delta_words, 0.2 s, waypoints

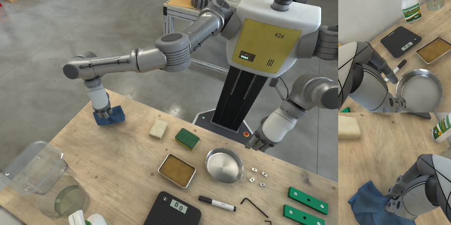R -264 670 502, -8 98 19, 34 20 -92, 0, tips 17 42 135, 26 56 136, 7 56 135, -11 52 132. L 284 565 303, -14 99 10, 63 0 78, 17, tips 15 -28 134, 16 -74 136, 7 -47 80, -11 -43 71. Camera 759, 1 80 60, 100 -1 0

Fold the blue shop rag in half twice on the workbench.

R right 5 down 17 near 12 tipaway 7 cw 1 tipleft 3t505535482i494479490m499490495r500500500 L right 0t500500500i500500500m500500500r500500500
